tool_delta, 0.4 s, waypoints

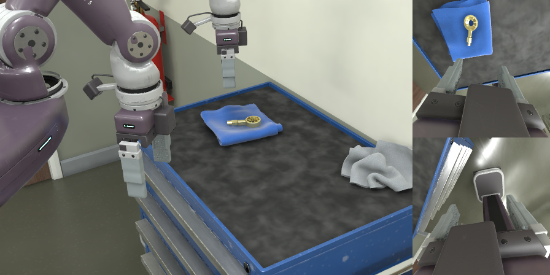R -120 483 754, 0 100 0, -30 0 -95, 94. L 19 533 1233, 0 100 0, 1 0 -100, 71. Camera 708, -3 49 87, 100 6 0

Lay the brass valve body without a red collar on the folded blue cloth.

done
